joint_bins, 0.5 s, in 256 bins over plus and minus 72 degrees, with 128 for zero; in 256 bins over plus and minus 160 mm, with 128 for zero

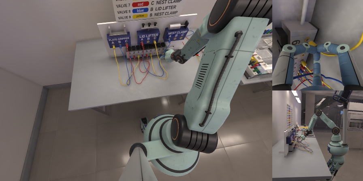R joints 21 36 117 130 31 42, 557 -127 39, 69 12 -71, -72 18 -67, 1, tips 0 -9 131, 8 1 134, -7 1 135. Torso joints 285. Base. Head -9 68. Camera 27 201 661, 37 -6 -93, -16 -99 0

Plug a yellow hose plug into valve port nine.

127 130 123 125 125 133 0 128 130 127 124 126 124 131 126 124 128 128 128 128 128 128
